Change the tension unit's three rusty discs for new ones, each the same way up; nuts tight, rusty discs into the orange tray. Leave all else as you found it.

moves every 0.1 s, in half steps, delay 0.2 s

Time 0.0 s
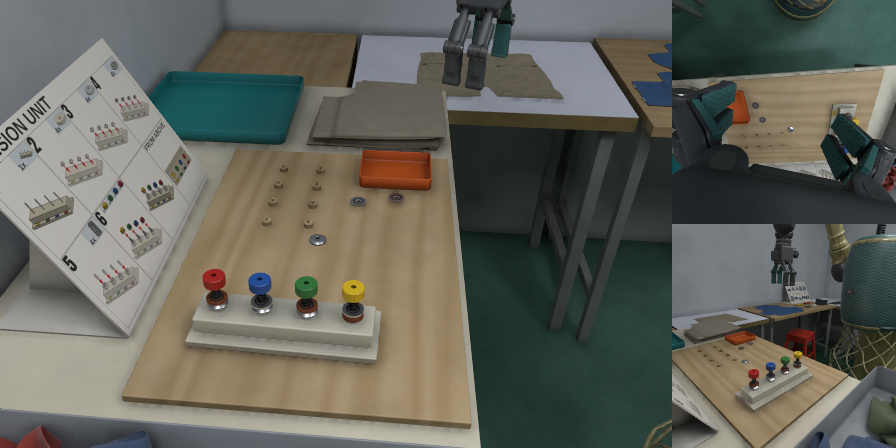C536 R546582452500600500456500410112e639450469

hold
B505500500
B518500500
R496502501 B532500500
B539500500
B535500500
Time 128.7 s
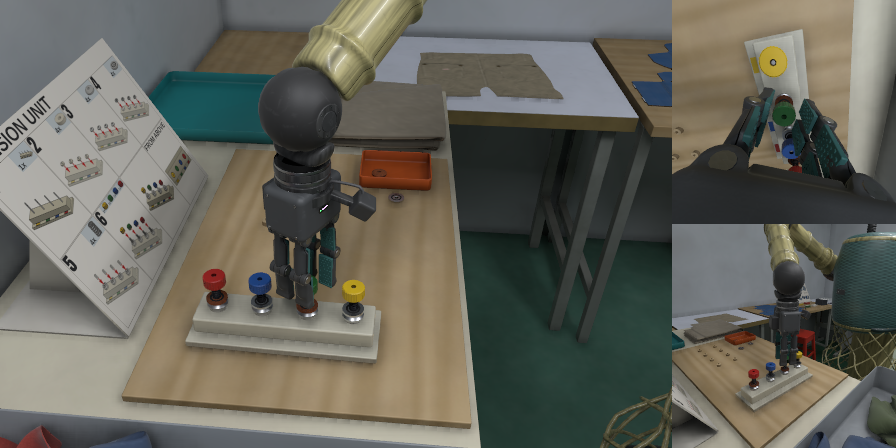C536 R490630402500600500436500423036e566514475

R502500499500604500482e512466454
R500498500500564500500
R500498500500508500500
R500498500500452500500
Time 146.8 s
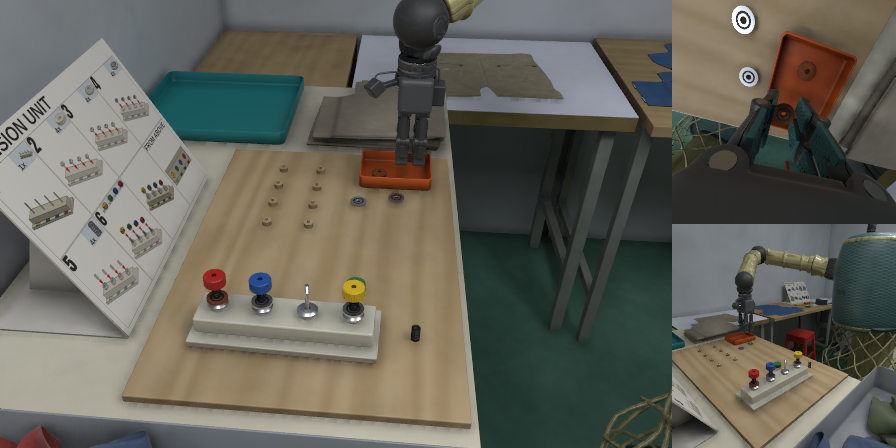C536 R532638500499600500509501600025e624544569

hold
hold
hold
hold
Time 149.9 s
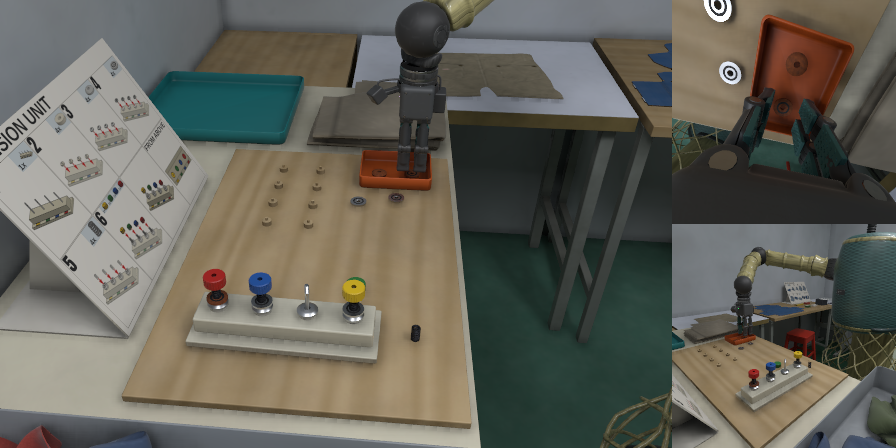C536 R533642503500600500513500599040e625545570

R475484456500588500500e460486475
R472492448500594500500e452490469
R477500449500596500500e455494471
R481504456500598500500e459492471
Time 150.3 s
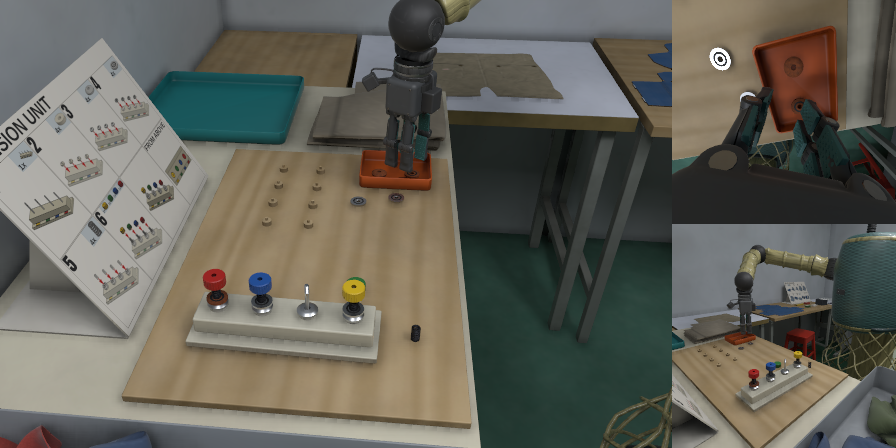C536 R529638496500600500564500577040e620543567

R483506461500594500500e467496477
R485508467500580500500e473502482
R489510474500562500500
R495510485500538500500
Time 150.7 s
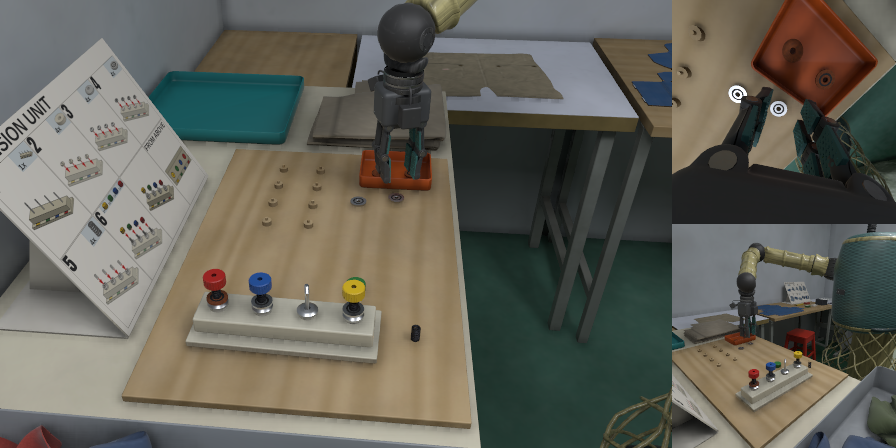C536 R525639486500600500599500517040e611541561

R499508492498516501500
hold
R500502500500500500500
hold
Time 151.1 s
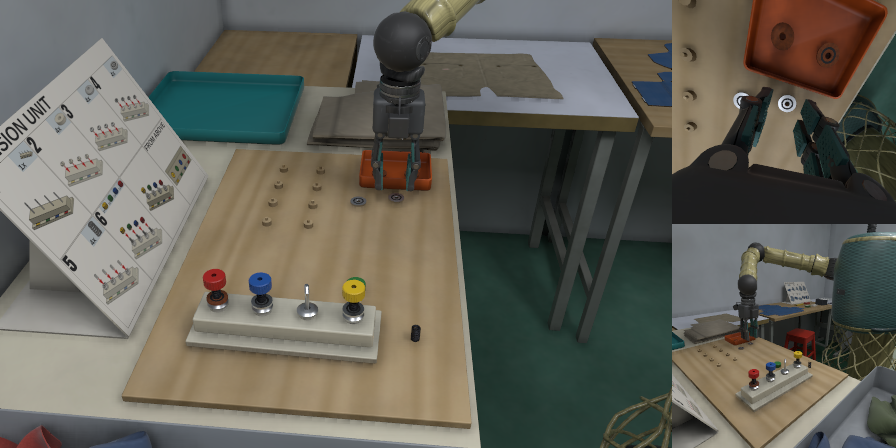C536 R524641484500600500600500493040e608541559

hold
R504510501
R509522501
R506534500
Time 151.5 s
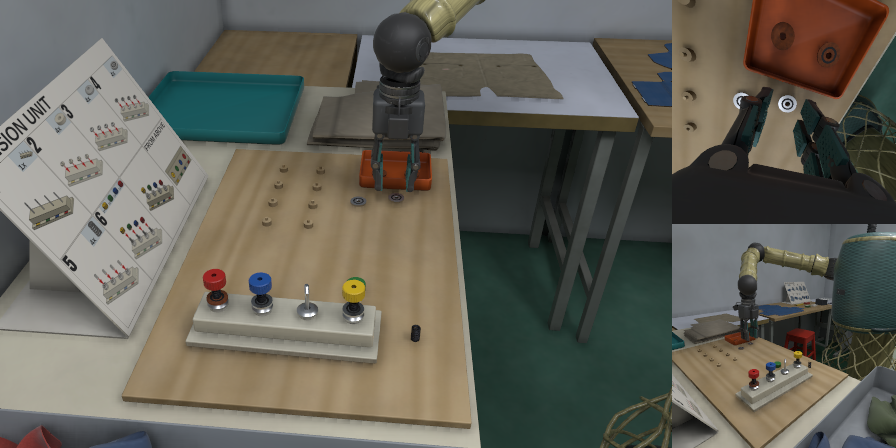C536 R524641483500600500600500493040e608541558

R502534499e496522501
R500528500
R500518500
R500508500
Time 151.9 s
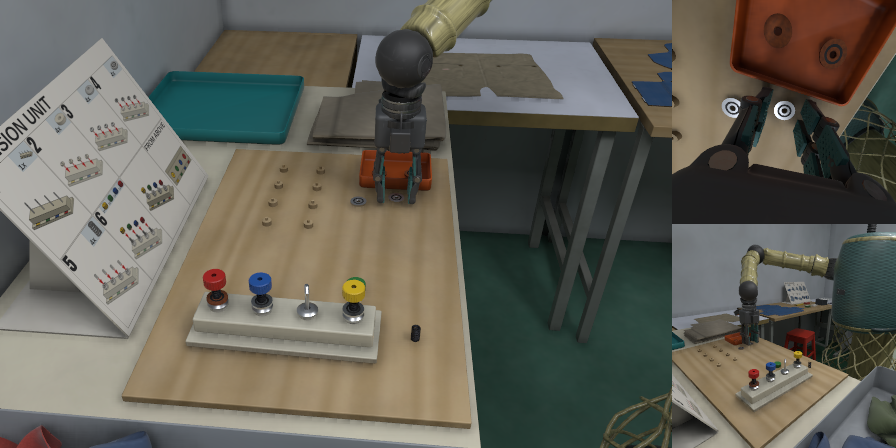C536 R525648484500600500600500493040e607544559

R499502498
hold
R500502500500500500479
hold
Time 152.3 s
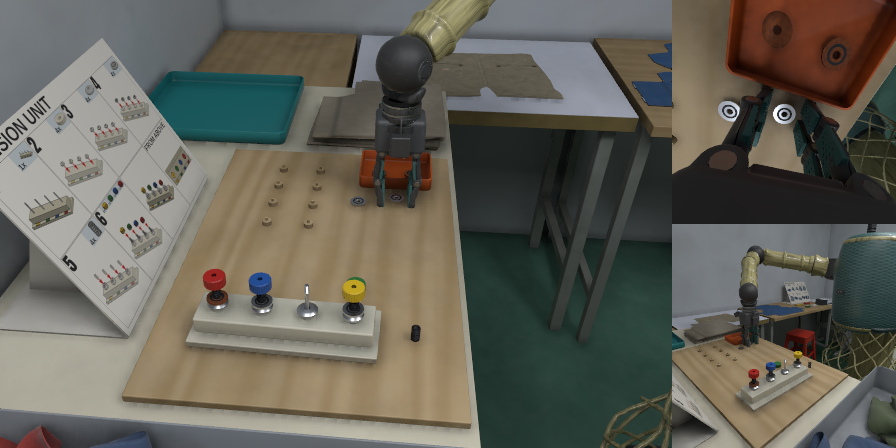C536 R525650484500600500600500493040e607546559

hold
hold
hold
hold
